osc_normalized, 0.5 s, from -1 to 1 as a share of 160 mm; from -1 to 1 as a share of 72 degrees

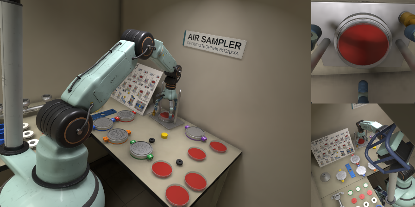R 588 -11 67, 0 0 -100, 70 71 0, 123, tips 0 -70 147, 60 35 147, -60 35 147. Base. Camera -297 -462 586, 77 47 -43, 56 -82 10

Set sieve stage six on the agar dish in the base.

[-0.565, 0.084, 0.111, 0.005, -0.001, 0.220, -0.79, 0.000, 0.000, 0.000, 0.000, 0.000, 0.000, 0.000, 0.000, 0.000, 0.000, 0.000, 0.000]
